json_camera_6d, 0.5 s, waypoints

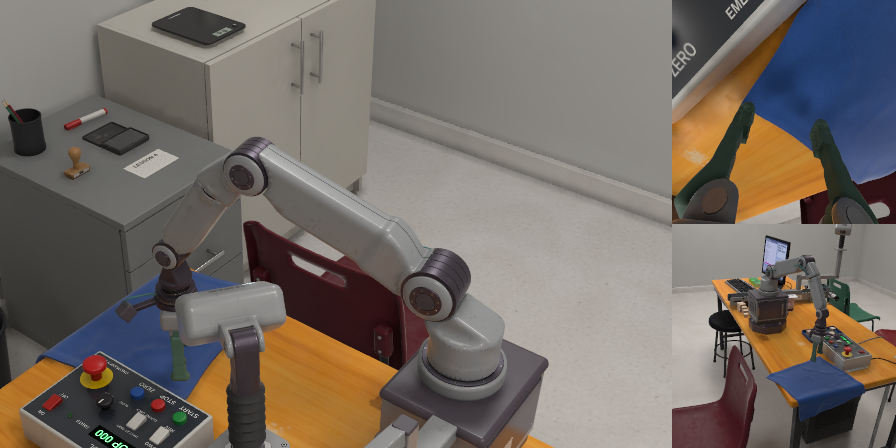R -258 220 1611, -2 83 56, -5 -56 82, 70. Camera 1892, 3 -82 -57
{"arm": {"position": [-0.258, 0.220, 1.611], "rotation": [-0.998, 0.013, -0.055, -0.052, -0.565, 0.824], "gripper": 0.070}}

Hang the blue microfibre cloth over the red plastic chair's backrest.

{"arm": {"position": [-0.266, 0.239, 1.627], "rotation": [-0.998, 0.007, -0.062, -0.055, -0.566, 0.822], "gripper": 0.070}}
